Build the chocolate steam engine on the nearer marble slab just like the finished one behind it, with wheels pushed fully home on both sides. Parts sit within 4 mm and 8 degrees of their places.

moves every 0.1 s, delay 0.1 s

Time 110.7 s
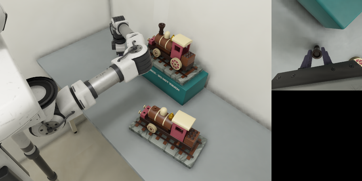C548 R481693484500600500510500401030e504620398

hold
R500485496
R501470491
R507464479
R512468466
R516470458
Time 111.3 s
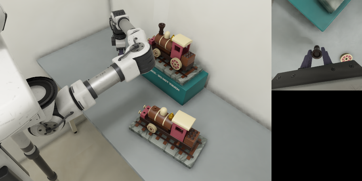C548 R482682478501600501510501401030e506614393

R517470456499501500500
R517471456e513484455
R517472455
R517471456e511499454
R517469457500501501500
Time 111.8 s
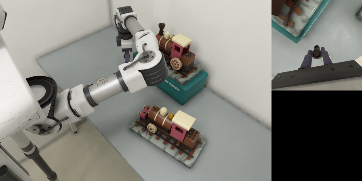C548 R491666454501600500509500400030e513604369

R517471456e505496455
R517474454
R517480453499500500500
R519484452499501500500
R519489450
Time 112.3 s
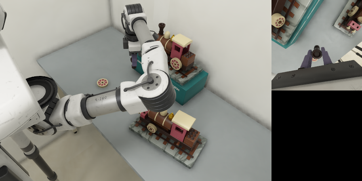C548 R502652427501600501508501400030e514601338

R519492450e493506449
R519495450
R519498450
R519499449499501500500e482504451
R519500449
